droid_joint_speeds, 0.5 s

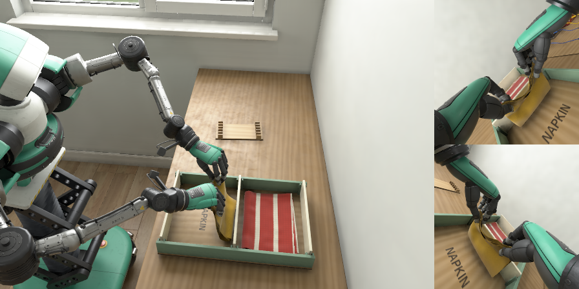R joints 93 49 -90 94 59 -27 30, 661 -104 134, 35 21 -91, 77 49 41, 0, tips 17 39 126, 21 54 127, 3 52 127, -13 47 122, -28 49 109. L joints 115 29 -120 93 33 -30 85, 658 4 131, 37 -18 -91, -83 39 -41, 0, tips 16 -39 126, 21 -53 126, 7 -53 126, -13 -48 122, -28 -49 109. Torso joints 209. Base. Camera 748 -782 975, -9 75 -66, 99 12 0

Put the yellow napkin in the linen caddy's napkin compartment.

[-0.07, 0.09, 0.00, 0.18, -0.12, -0.07, 0.10, 1.00, 0.000, 0.000, 0.000, 0.000, 0.000, 0.000, 0.000, 0.000, 0.000, 0.000, 0.000, 0.000, 0.000, 0.000, 0.000, 0.00, 0.06, -0.04, 0.17, -0.03, -0.06, 0.03, 1.00, 0.000, 0.000, 0.000, 0.001, 0.002, -0.001, 0.000, 0.000, 0.000, 0.000, 0.000, 0.000, 0.000, 0.000, 0.000, 0.000, 0.000, 0.000, 0.000]
